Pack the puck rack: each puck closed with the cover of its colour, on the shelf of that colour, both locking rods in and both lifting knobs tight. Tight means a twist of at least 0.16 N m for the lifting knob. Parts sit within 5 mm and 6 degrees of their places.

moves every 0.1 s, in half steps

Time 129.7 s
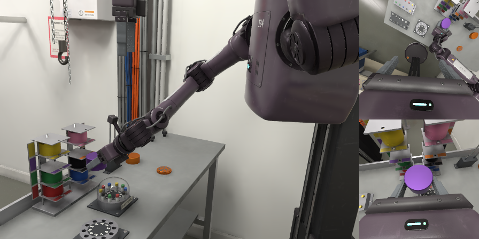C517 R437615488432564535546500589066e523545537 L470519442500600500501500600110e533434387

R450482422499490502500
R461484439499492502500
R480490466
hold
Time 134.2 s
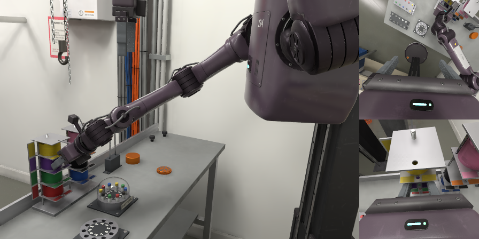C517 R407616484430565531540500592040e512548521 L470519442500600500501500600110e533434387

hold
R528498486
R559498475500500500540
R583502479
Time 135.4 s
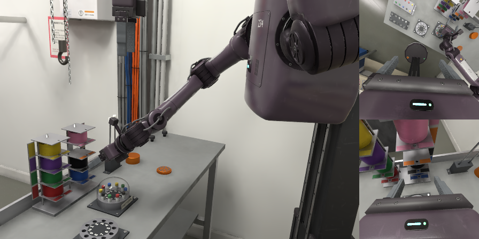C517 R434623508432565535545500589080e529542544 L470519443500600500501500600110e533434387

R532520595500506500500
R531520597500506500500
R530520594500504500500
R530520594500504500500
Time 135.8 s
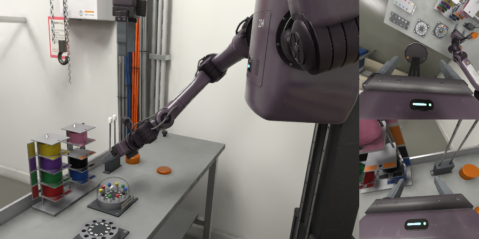C517 R441629532434565537549500587080e537538551 L470519442500600500501500600110e533434387

R530520594502506501500
R529520596502506501500
R530520594500506500500
R532520595500506500500
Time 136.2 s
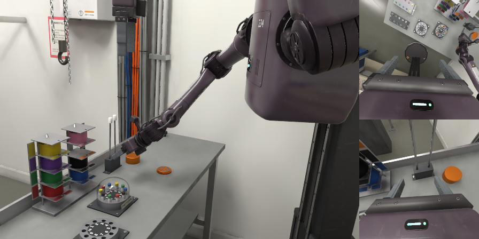C517 R447634553435565541553500585080e542534555 L470519442500600500501500600110e533434387

R532518595500504500500
R532520595500504500500
R529518592500506500500
R526516576
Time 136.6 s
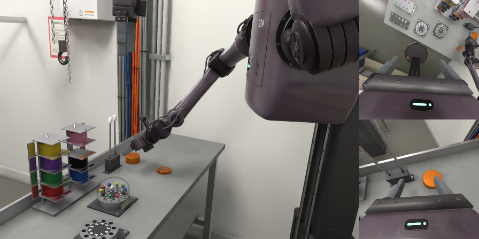C517 R453639575437565543556500583080e545533556 L470519442500600500501500600110e533434386

R520510559500504500500
R513506532
R506500508
R503496499502500501500
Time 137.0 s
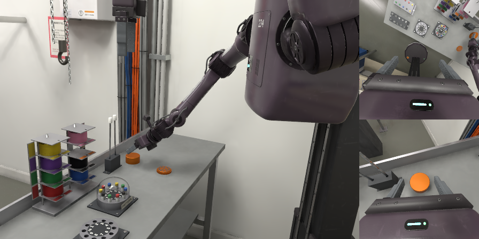C517 R456641583438565544557500582080e546534556 L470519442500600500501500600110e533434386

hold
hold
hold
hold
R498526499
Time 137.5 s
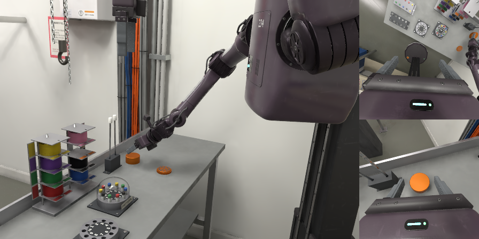C517 R456642584437564544558500582080e546534556 L470519442500600500501500600110e533434386

R493552502
R492560504
R492554506
R497532501
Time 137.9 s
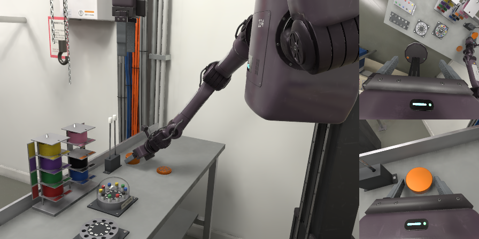C517 R454655585437564544557500582080e541545548 L470519442500600500501500600110e533434386

hold
hold
R503496497500500500460
R501498498500500500460
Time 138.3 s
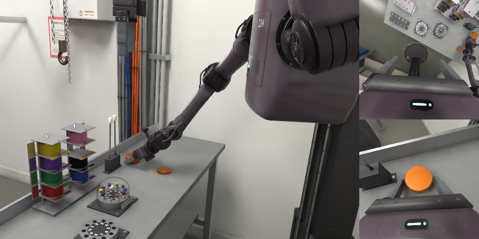C517 R454655585437564544557500582080e540546547 L470519442500600500501500600110e533434386

R501498498500500500460
hold
hold
R503496499499500502460
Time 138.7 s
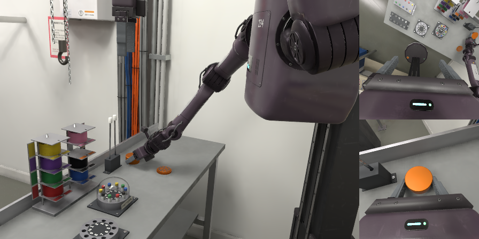C517 R454655585437564544557500582066e540546546 L470519442500600500501500600110e533434387

R503496497499500502490
R503496497500500500490
R501496498500500500490
R501496498
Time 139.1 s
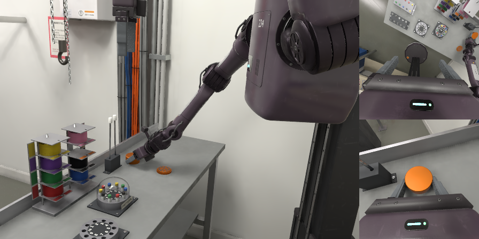C517 R454655585437564544557500582066e540546546 L470519442500600500501500600110e533434386

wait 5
R503496499
hold
hold
hold
R503464499
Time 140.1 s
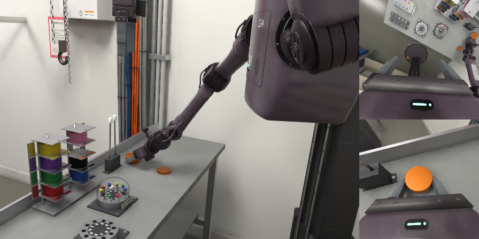C517 R454655585437564544557501582066e540546547 L470519442500600500501500600110e533434386

R507436492
R527438469500498500500e523442545
R548460438500496500500
R562478421502494501500
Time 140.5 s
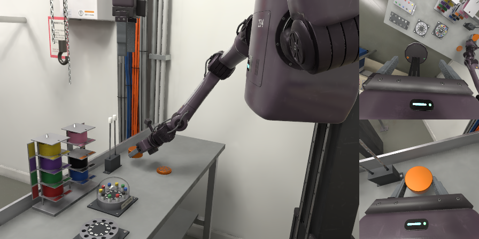C517 R459644578437565543556500583066e546534556 L470519442500600500501500600110e533434386

R565492416502492501500
R566498414500494500500
R565500416500494500500
R566500414500494500500
